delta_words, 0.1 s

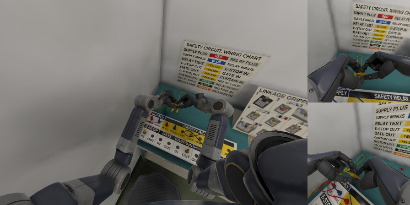R 144 523 393, -68 73 5, 8 1 100, 1, tips 15 36 124, 16 59 126, 7 45 62, -10 43 56, -22 42 51. L 120 515 394, 67 74 -5, -8 0 -100, 15, tips 15 -31 124, 24 -61 125, 6 -61 125, -10 -40 66, -22 -39 59. Base. Head -11 52. Camera 708, 0 78 62, 100 0 0

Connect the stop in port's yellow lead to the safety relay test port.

R right 0 close 1t501508498i501491497m500500500r500500500l501499500 L right 1 close 7t500498500i500505500m500505500r500500500l500500500 B500500500 E500500
